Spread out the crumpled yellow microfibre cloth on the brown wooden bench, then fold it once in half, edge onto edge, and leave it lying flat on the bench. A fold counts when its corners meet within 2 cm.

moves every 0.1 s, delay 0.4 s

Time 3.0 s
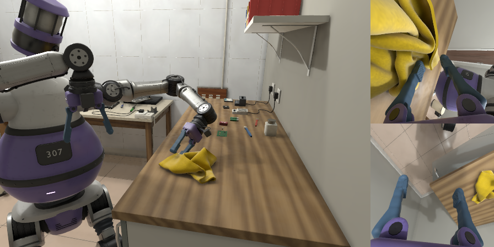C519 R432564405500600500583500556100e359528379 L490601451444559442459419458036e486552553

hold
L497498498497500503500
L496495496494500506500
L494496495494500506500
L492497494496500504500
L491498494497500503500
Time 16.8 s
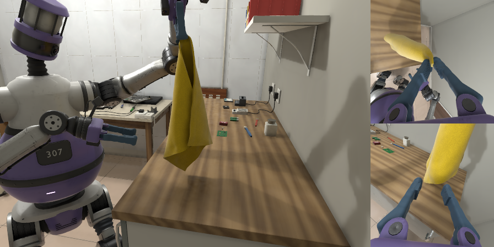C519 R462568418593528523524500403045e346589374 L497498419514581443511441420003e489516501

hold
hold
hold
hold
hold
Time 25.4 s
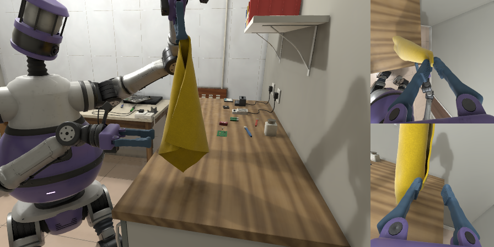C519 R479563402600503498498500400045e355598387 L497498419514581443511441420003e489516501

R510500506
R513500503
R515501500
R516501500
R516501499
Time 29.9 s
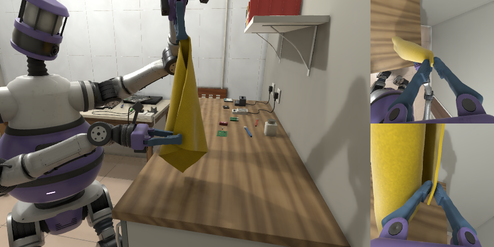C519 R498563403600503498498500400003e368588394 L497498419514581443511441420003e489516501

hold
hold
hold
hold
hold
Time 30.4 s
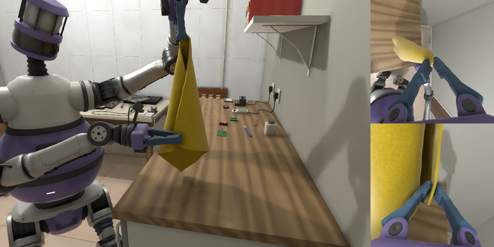C519 R498563403600503498498500400003e368588394 L497498419514581443511441420003e489516501

hold
hold
hold
hold
hold
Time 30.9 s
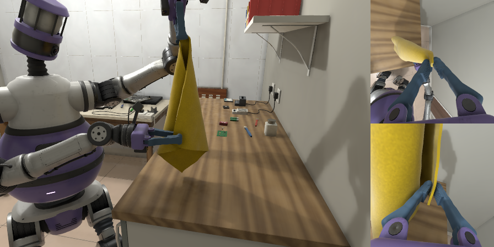C519 R498563403600503498498500400003e368588394 L497498419514581443511441420003e489516501

hold
R500499500 L500500499500501499500
R498498500500500502500 L503502498501506496500
R495495501500501504500 L506505496503513491500
R493492501500501505500 L510508493505520484500
R491490501500501506500 L512511492506526480500
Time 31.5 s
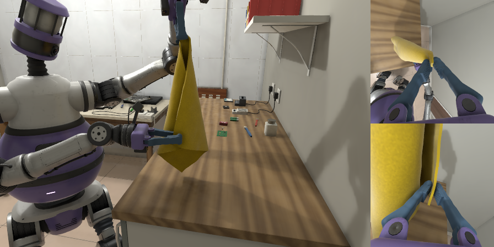C519 R498563403600503498498500400003e368588394 L498498419514581443510441420003e489516501

R490490501500501508500 L513512491506529478500
R490489501500500508500e499484489 L514511491506530477500e502504499
R490489502501500508500e498479486 L514512491507530477500e501503499
R489490501501501508500e498475485 L513511491507531477500
R489489501500501508500e498478488 L513512490507531477500
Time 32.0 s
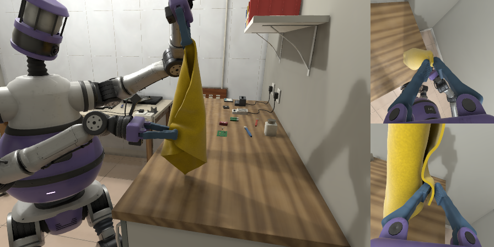C519 R494558403599514496496500400003e368584391 L503503415516581444461453421003e490519499

R490489501500501508500e500482493 L514512490507530477500
R490489502501501508500e500484495 L514512491507530477500
R489489501501501508500 L514511491508531477500
R489489501500500507500 L514512491509530477500
R490490501500500507500 L513512490508530477500
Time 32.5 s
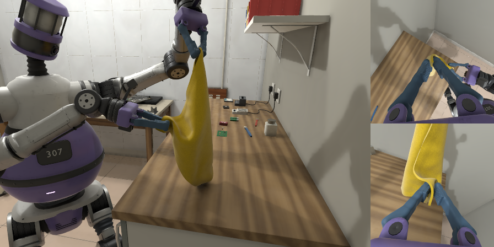C519 R488552404596528495495501400003e367573384 L510510410519581444410491457003e490521497

R490489501500501508500 L514512491508530477500
R489488502500501508500 L514512491509530477500
R489489501501501508500 L513511491509530477500
R489490501501501508500 L513511490508530477500
R490489501500501508500 L514512491509530477500e500502497
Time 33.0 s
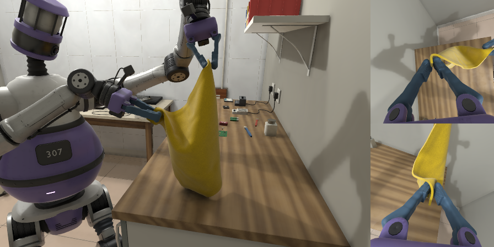C519 R482546405591542494493501400003e368564382 L518516405522581445407535514003e491524494

R490489501500501508500 L514512491510530477500e499500495
R489489501501501508500 L513511491510530478500e499501493
R489489501501501507500 L513512491510530478500
R489489501500501507500 L514512491511530477500
R489489502500501508500 L514512491511530477500
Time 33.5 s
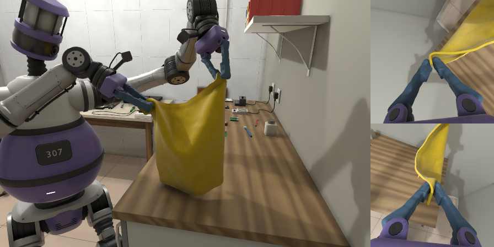C519 R476540406583555493491500400003e369555383 L526523399525580445453559565003e491526491

R489489501500501508500 L513511491510529478500
R490490501500501507500 L513510491509527480500
R492492501501500505500 L510508493507522484500
R494495500501500504500 L507506495505515488500
R497497500 L504502498503508493500
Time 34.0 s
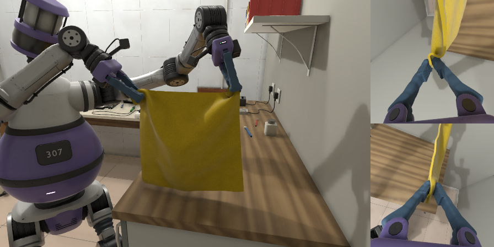C519 R470534406574566492490500401003e370546384 L533529394528580446522549584003e490528487

R499499501
hold
hold
hold
hold
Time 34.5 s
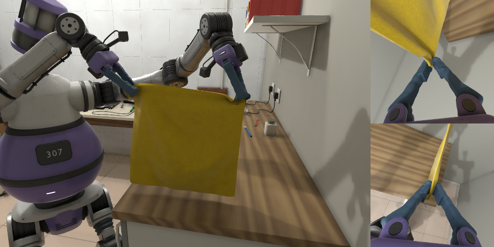C519 R467532407570571493489500401003e370542385 L536532392529579446550536579004e490528484

hold
hold
hold
hold
hold
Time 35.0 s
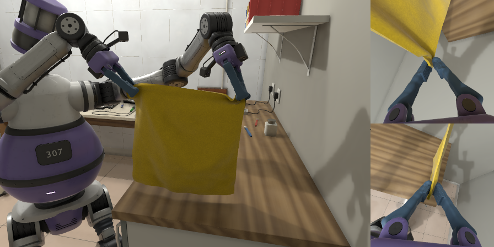C519 R467532407570571493489500401003e370542386 L536532392529579446550536579004e490528484

hold
hold
hold
hold
hold
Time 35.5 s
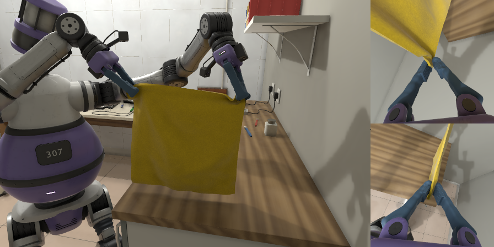C519 R467532407570571493489500401003e370542386 L536532392529579446550536579004e490528484

hold
hold
hold
hold
hold
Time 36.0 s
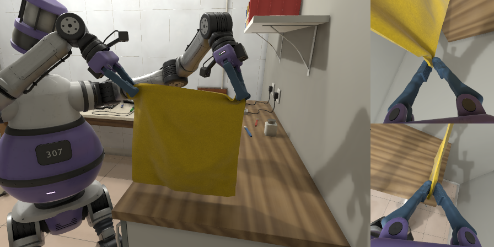C519 R467532407570571493489500401003e370542386 L536532392529579446550536579004e490528484

hold
hold
hold
hold
hold
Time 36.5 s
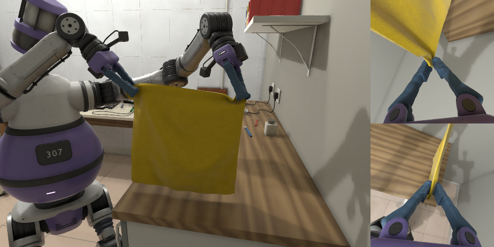C519 R467532407570571493489500401003e370542386 L536532392529579446550536579004e490528484

hold
hold
hold
hold
hold
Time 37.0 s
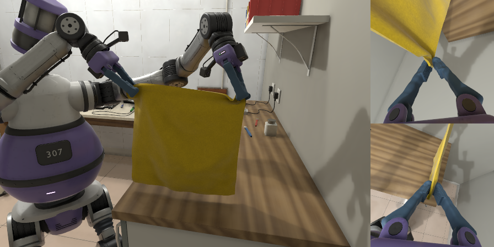C519 R467532407570571493489500401003e370542386 L536532392529579446550536579004e490528484

hold
hold
hold
hold
hold
hold
